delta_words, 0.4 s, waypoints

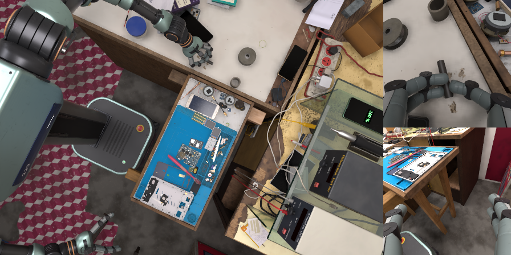R -326 1123 -370, 84 50 20, 16 14 -98, 126, tips 0 -75 146, 12 74 147, -12 74 147. L 62 1138 370, 53 81 -25, -70 25 -67, 3, tips 0 12 129, 12 -6 130, -12 -11 131. Camera 1912, 0 100 6, 100 0 0

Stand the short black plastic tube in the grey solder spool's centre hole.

R right 0 L up 1 near 1 tipaway 0 close 3t500499500i500499501m500504499
